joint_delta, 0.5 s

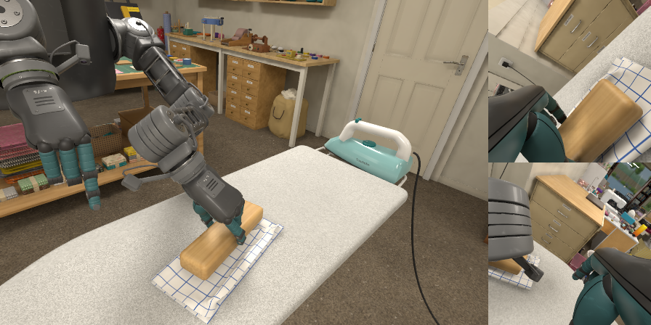R joints 121 41 -114 113 -107 69 -100, 552 -133 1059, 1 0 -100, 100 -7 1, 71, tips 15 -12 123, 15 104 124, 6 43 74, -10 40 66. L joints 58 3 -54 70 6 -97 45, 660 57 916, -5 31 -95, -99 -16 -1, 35, tips 15 -13 125, 14 -82 125, 7 -45 63, -10 -43 56. Torso joints 311. Base. Camera 943 -229 1296, -57 66 -49, 73 68 6

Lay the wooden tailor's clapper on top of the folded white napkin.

R500501500501500500500501t500500500i500502500m500500500r500501500 L491499497494495511506485t503466492i504534491m500500500r500500500 B500500500
